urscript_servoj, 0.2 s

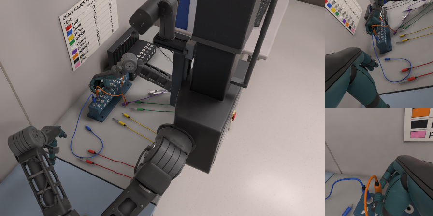R joints 14 17 -15 115 37 -70 40, 538 -78 122, 0 66 -75, 100 0 1, 2, tips 18 34 107, 19 57 108, 6 45 63, -11 43 56. L joints 26 60 -9 117 95 -89 -33, 445 287 226, 0 0 -100, -34 94 0, 96, tips 15 12 123, 21 -106 124, 4 -106 125, -13 -107 122. Torso joints 380. Base. Camera -126 666 1148, 26 -60 -76, -90 -43 3
servoj([0.2397, 0.2975, -0.2669, 2.0026, 0.6538, -1.2290, 0.6996]) # right
rq_move(249) # right
set_thumb([0.018, 0.034, 0.107]) # right
set_index([0.019, 0.057, 0.108]) # right
set_middle([0.006, 0.045, 0.063]) # right
set_ring([-0.011, 0.043, 0.056]) # right
servoj([0.4601, 1.0465, -0.1547, 2.0335, 1.6518, -1.5484, -0.5749]) # left
rq_move(0) # left
set_thumb([0.015, 0.012, 0.123]) # left
set_index([0.021, -0.106, 0.124]) # left
set_middle([0.004, -0.106, 0.125]) # left
set_ring([-0.013, -0.107, 0.122]) # left
set_torso([0.380])
set_base([0.000, 0.000, 0.0000])

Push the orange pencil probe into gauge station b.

servoj([0.2324, 0.2979, -0.2684, 1.9964, 0.6531, -1.2181, 0.6935]) # right
rq_move(255) # right
set_thumb([0.019, 0.045, 0.102]) # right
set_index([0.021, 0.047, 0.103]) # right
set_ring([-0.011, 0.043, 0.055]) # right
servoj([0.4588, 1.0471, -0.1538, 2.0345, 1.6522, -1.5481, -0.5745]) # left
